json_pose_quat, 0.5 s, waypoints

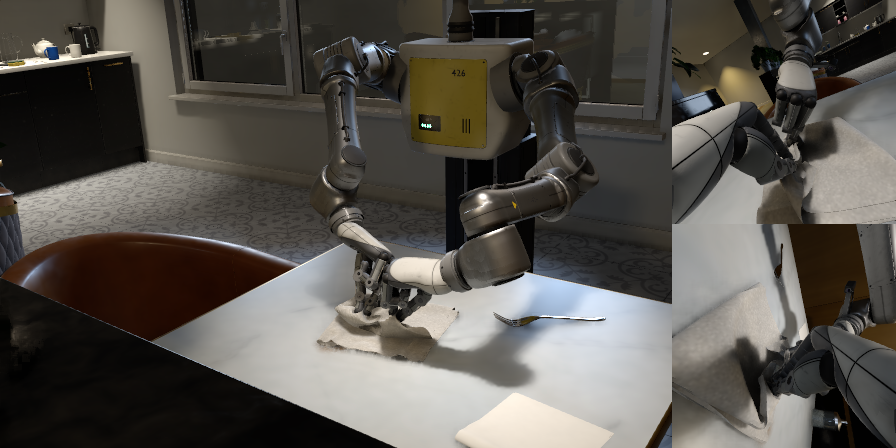R 759 204 46, 60 13 -79, -18 98 3, 0, tips 17 42 137, 18 56 136, 7 49 67, -11 47 60. L 755 266 54, -7 -44 -90, -30 86 -40, 0, tips 17 -39 135, 18 -54 135, 7 -48 68, -11 -46 60. Camera 1631 878 588, -72 -61 -33, -62 78 -6
{"right": {"position": [0.759, 0.204, 0.046], "rotation": [0.321, -0.081, 0.943, 0.044], "gripper": 0.000, "thumb": [0.017, 0.042, 0.137], "index": [0.018, 0.056, 0.136], "middle": [0.007, 0.049, 0.067], "ring": [-0.011, 0.047, 0.060]}, "left": {"position": [0.755, 0.266, 0.054], "rotation": [0.070, 0.142, -0.963, 0.218], "gripper": 0.000, "thumb": [0.017, -0.039, 0.135], "index": [0.018, -0.054, 0.135], "middle": [0.007, -0.048, 0.068], "ring": [-0.011, -0.046, 0.060]}}

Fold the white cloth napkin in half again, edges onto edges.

{"right": {"position": [0.762, 0.205, 0.040], "rotation": [0.323, -0.081, 0.942, 0.044], "thumb": [0.020, 0.065, 0.129], "index": [0.021, 0.038, 0.129], "middle": [0.007, 0.049, 0.068]}, "left": {"position": [0.758, 0.267, 0.047], "rotation": [0.068, 0.143, -0.964, 0.216], "thumb": [0.021, -0.072, 0.120], "index": [0.024, -0.023, 0.118], "middle": [0.007, -0.049, 0.068]}}
